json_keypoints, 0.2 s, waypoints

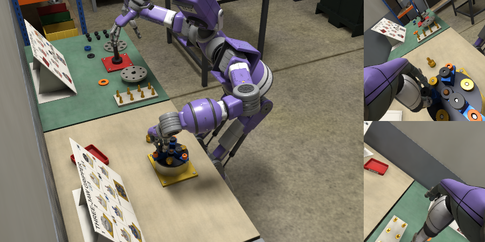R 422 -156 331, 0 0 -100, 100 0 0, 96, tips 15 -12 123, 21 106 124, 4 106 125, -13 107 122. L 483 356 123, 0 1 -100, -13 99 1, 18, tips 16 -31 124, 24 -64 125, 4 -63 125, -10 -41 58. Base. Camera 888 1447 1211, -32 -70 -64, -90 43 -2
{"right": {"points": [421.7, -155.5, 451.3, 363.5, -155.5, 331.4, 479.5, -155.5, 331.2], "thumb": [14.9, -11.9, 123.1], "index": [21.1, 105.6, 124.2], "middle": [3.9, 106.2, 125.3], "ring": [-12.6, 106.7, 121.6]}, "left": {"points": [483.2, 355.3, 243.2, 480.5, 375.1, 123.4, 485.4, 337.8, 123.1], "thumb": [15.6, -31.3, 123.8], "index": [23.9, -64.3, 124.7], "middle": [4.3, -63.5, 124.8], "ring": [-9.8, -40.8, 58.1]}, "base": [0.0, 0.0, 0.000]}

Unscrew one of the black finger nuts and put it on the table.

{"right": {"points": [422.1, -155.7, 451.1, 363.9, -155.8, 331.2, 479.9, -155.8, 331.0]}, "left": {"points": [483.9, 355.2, 243.3, 476.9, 364.2, 123.4, 490.1, 346.0, 123.3], "thumb": [19.9, -65.1, 108.3], "index": [21.2, -48.3, 119.1], "middle": [4.9, -47.2, 117.7], "ring": [-9.8, -41.6, 57.0]}}
